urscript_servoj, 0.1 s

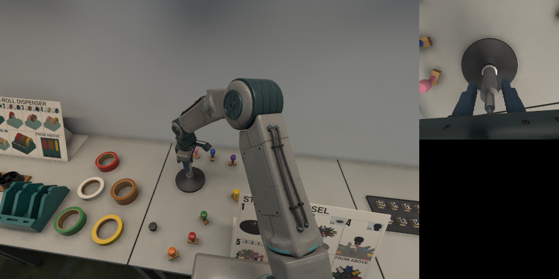R joints -19 49 21 93 -24 43 -31, 522 312 117, 0 0 -100, -99 13 0, 38. Torso joints 580. Base. Camera 4 160 814, 70 8 -71, 12 -99 0
servoj([-0.3379, 0.8515, 0.3708, 1.6240, -0.4143, 0.7440, -0.5441])
rq_move(166)
set_torso([0.580])
set_base([0.000, 0.000, 0.0000])

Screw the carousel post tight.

servoj([-0.2628, 0.8786, 0.4845, 1.6223, -0.5373, 0.7760, -0.9418])
set_base([0.000, 0.000, 0.0001])
